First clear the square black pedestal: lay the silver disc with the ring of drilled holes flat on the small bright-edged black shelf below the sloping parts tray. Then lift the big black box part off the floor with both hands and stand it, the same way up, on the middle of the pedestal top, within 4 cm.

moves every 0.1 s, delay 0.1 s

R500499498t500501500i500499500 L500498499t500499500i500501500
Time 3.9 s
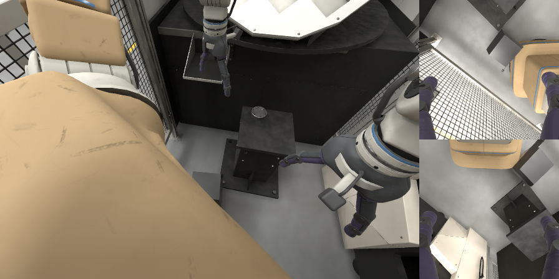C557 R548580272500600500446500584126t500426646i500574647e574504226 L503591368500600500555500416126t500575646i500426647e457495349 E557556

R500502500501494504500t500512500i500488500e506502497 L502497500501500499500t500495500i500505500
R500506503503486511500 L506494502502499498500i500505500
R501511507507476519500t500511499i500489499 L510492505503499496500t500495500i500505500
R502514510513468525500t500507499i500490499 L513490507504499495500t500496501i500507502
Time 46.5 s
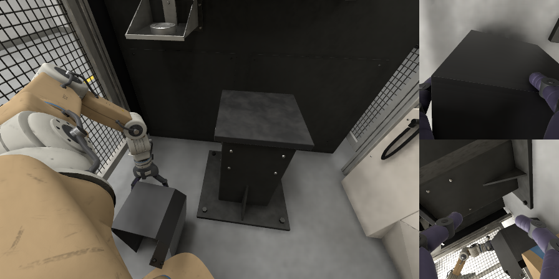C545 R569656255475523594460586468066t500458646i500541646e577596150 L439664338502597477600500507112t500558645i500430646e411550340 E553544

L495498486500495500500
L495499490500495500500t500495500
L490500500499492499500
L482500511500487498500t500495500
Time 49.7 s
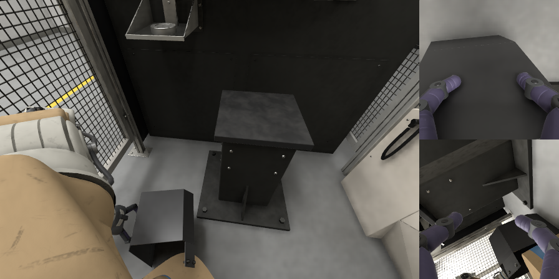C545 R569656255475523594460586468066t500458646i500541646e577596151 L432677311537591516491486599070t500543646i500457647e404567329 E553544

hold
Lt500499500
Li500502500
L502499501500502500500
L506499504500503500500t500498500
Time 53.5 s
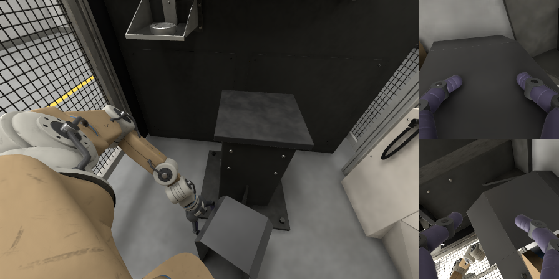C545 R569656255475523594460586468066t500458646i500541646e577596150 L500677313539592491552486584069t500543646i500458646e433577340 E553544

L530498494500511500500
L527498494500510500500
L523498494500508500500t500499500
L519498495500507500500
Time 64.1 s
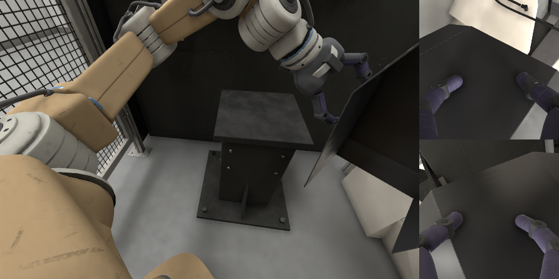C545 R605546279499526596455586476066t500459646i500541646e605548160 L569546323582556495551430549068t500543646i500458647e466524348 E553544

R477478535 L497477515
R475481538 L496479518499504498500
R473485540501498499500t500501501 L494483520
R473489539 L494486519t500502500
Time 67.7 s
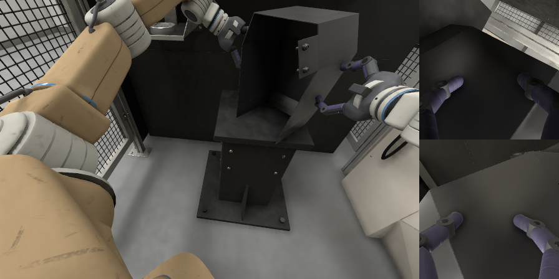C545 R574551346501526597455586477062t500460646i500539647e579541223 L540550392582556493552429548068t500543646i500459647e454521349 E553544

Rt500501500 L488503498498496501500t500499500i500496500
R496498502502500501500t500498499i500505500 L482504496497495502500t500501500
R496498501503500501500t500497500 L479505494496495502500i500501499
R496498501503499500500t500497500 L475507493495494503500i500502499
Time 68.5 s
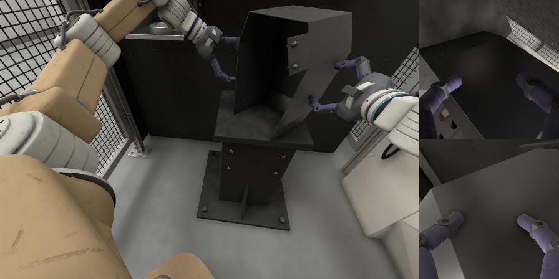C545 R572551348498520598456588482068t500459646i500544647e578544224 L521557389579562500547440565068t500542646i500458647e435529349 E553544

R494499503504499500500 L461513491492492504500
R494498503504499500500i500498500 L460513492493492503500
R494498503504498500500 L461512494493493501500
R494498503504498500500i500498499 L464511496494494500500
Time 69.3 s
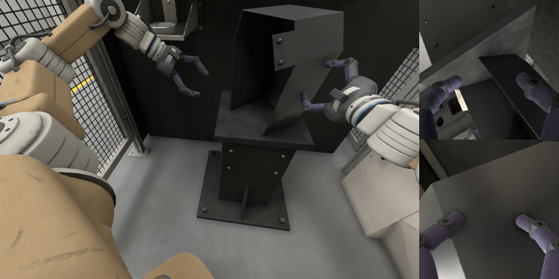C545 R568551352494510599457590488066t500459646i500542646e575548225 L491568386577564504534455583068t500542646i500458647e409537339 E553544

R496498502 L483504502499500496500
R497499501502500500500 L488502503500500496500
R498498500 L492500502
R498498500501500500500 L495500501501500499500
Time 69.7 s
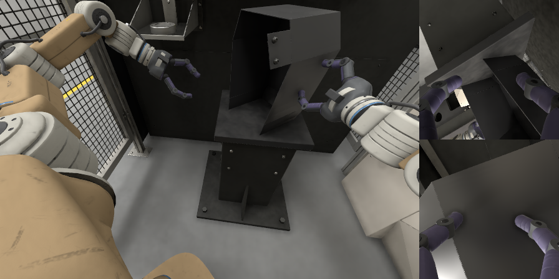C545 R566551353493508599458590490065t500459646i500540646e574549226 L484570387580560503531454583068t500542646i500458647e405538336 E553544

Ri500499501 L497499500501500499500
R499498499501500500500 L499499499500500499500
L500498499
Ri500499501
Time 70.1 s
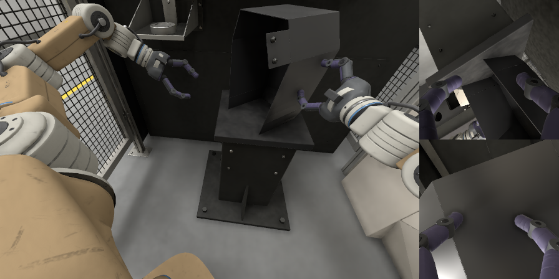C545 R566551353493507599458590491065t500459646i500540647e573549227 L483571388581559504530453583068t500542646i500458647e404539335 E553544

Ri500500501
hold
hold
L500498498
Ri500501500
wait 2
R504498490
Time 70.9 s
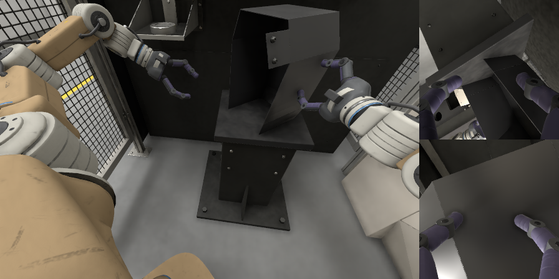C545 R566551353493507599458590491065t500459646i500540647e573549227 L483570387581559503530453583068t500542646i500458647e404539335 E553544

R509499481i500501500
R513499473 L500497498
R512499469
R511499465
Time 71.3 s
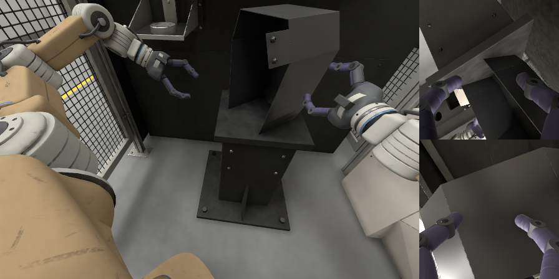C545 R569551346494507600458590491065t500459646i500541647e581551220 L483570387581559503530453583068t500542646i500458647e404539335 E553544

R511500462
R509501460
R508501459e523504466
R506500462e519502468
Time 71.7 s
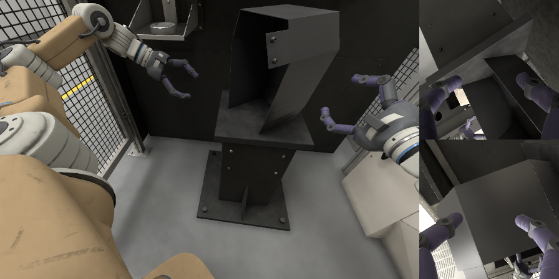C545 R573552331494507600458590491066t500459646i500541647e592555207 L483570387581559503530453583068t500542646i500458647e403539335 E553544

R506500464
R505499472
R503500480
R501499490
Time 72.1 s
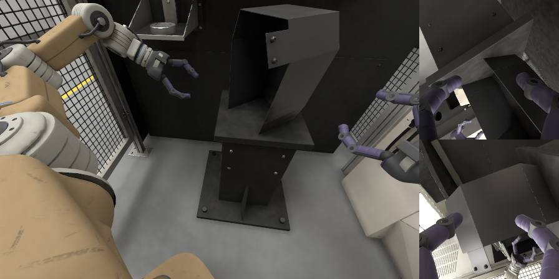C545 R576552317494507600458590491066t500459646i500541647e599557194 L483570387581559503530453583068t500542646i500458647e403539335 E553544

R500499496
hold
hold
L500498499
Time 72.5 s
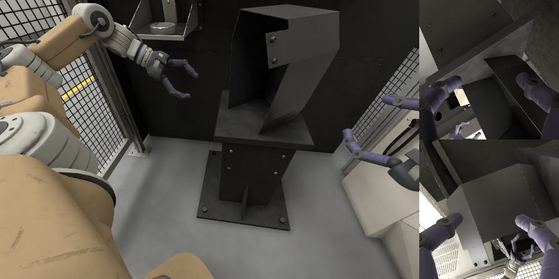C545 R576552314493507600458590491066t500459646i500541647e600557192 L483570387581559503530453583068t500542646i500458647e403539335 E553544

hold
hold
hold
hold
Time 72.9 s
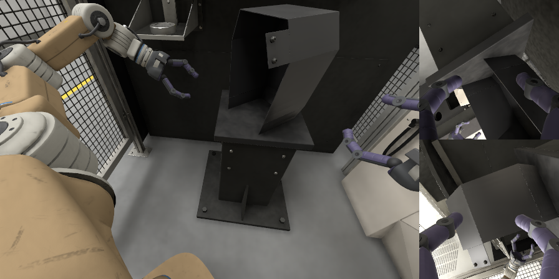C545 R576552314493507600458590491066t500459646i500541647e600557192 L483570387581559503530453583068t500542646i500458647e403539335 E553544

hold
hold
hold
hold
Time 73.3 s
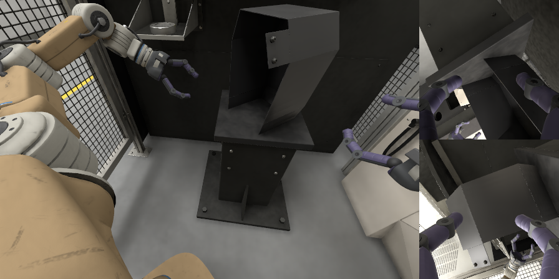C545 R576552314493507600458590491066t500459646i500541647e600557192 L483570387581559503530453583068t500542646i500458647e403539335 E553544

done
